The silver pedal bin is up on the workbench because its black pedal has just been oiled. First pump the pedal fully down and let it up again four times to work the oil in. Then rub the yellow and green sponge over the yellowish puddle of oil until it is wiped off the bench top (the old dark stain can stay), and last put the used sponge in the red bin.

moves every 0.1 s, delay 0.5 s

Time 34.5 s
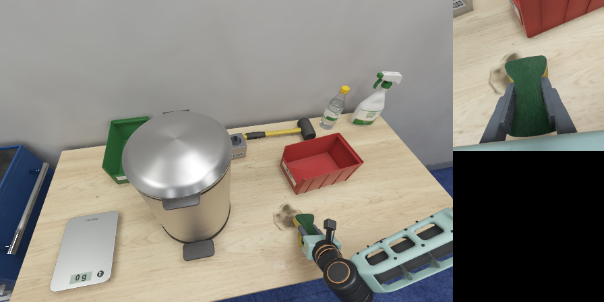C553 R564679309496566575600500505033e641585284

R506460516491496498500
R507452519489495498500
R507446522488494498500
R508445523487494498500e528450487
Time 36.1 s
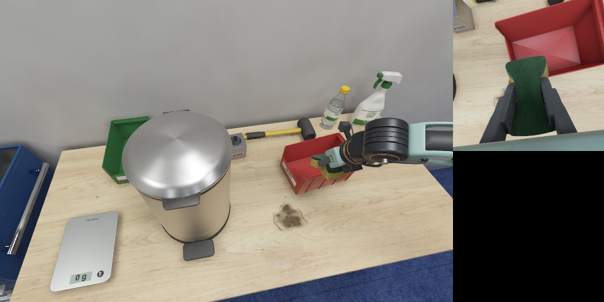C553 R578643350491593535596499527033e659560279

hold
hold
R506509503500503500500
R512521506499506499500
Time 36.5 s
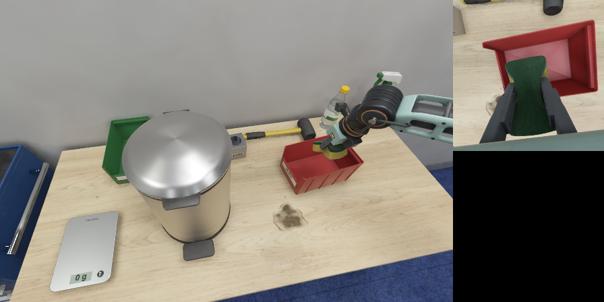C553 R582644362491596525595500532033e654568282

R515535509498507499500
R511543510498506499500
R505548509
R501550508
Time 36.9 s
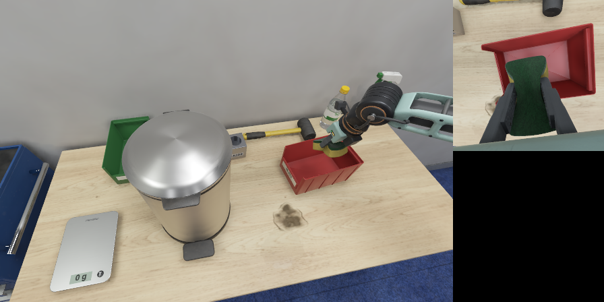C553 R583644363491596526595500531033e654568282

R499548507
R499546506
R499537505
R499528504
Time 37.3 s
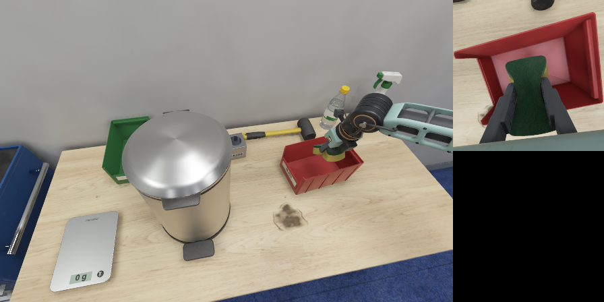C553 R587659366494597524597500524033e651577283

R500515502
hold
hold
hold
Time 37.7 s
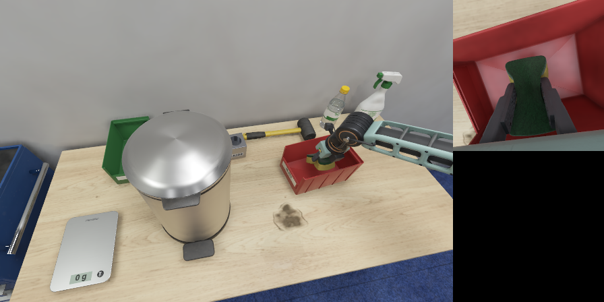C553 R586677369494597524597500524033e645589284

hold
R500499500500500500535
hold
hold
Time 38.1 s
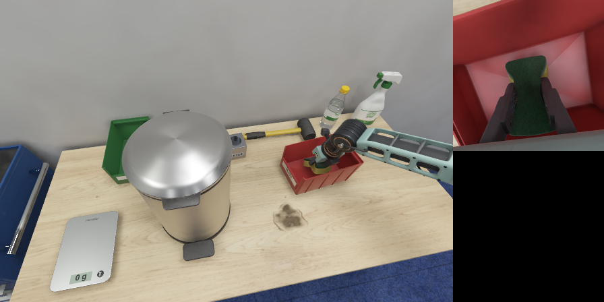C553 R586681369495597524597500524033e644591284

hold
hold
hold
R500497499
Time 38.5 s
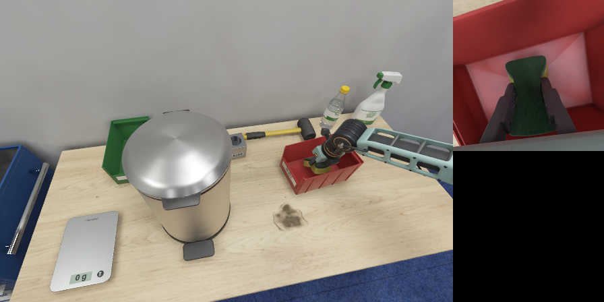C553 R586681370495597524597500524043e644591284

R500487499503500501500
R500473499507500502500e523481499
R501458498512500503500
R501447498515500504500
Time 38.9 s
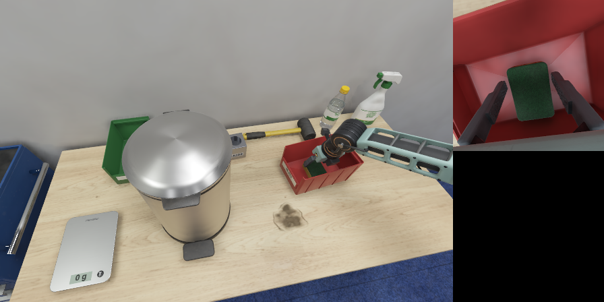C553 R586681370495597524597500524068e644591284

R501441497517500504500
R501438495518500504500
R502439490518500504500e532452485
R504442483518500505500e532456483
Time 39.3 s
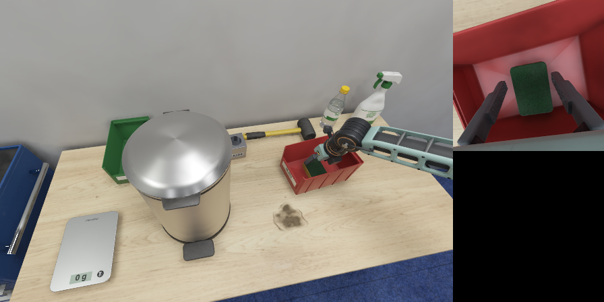C553 R586672369492595531597500524068e650585284

R506451475517500505500e534463481
R507460470516500504500e532470481
R506473471512500503500e528482484
R505483477509500502500
